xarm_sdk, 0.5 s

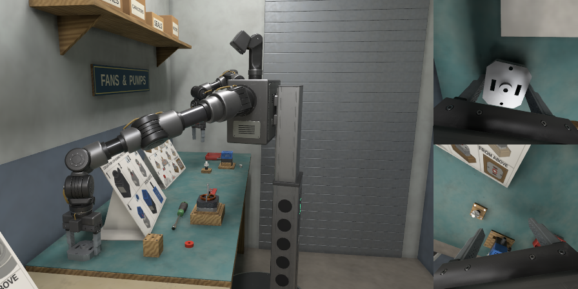R 484 -391 986, 0 0 -100, 78 -62 1, 94. L 440 733 815, 0 0 -100, -100 -9 0, 80. Base. Camera -274 1557 1344, 31 -93 -19, -95 -31 0
right.set_servo_cartesian([483.7, -391.0, 986.2, 179.7, 0.0, 51.5])
right.set_gripper_position(725)
left.set_servo_cartesian([439.9, 733.1, 814.5, -179.9, 0.0, -85.0])
left.set_gripper_position(617)
base.move(0.0, 0.0, 0.0)

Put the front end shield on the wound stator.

right.set_servo_cartesian([483.6, -391.3, 986.2, 179.7, 0.0, 51.5])
left.set_servo_cartesian([439.6, 732.7, 841.4, -179.9, 0.0, -85.0])
left.set_gripper_position(539)
